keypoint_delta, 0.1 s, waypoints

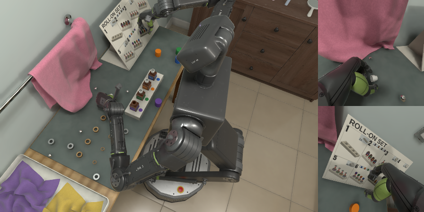R -19 854 953, 0 100 -1, -77 1 64, 33, tips 15 23 124, 23 71 125, 6 71 125, -10 41 66, -21 39 60. L -198 1025 630, 19 79 58, 95 0 -31, 23, tips 15 -20 125, 15 -73 126, 6 -43 74, -10 -40 66, -22 -39 59. Base. Camera 1836, 5 87 49, 100 -6 0

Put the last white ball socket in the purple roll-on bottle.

R500500500503500498495500503t500500500i500500500m500500501r500500500l500499500 L500502501497500500505500498t500497500i499503500m500500500r500500500l500500500 B499500500
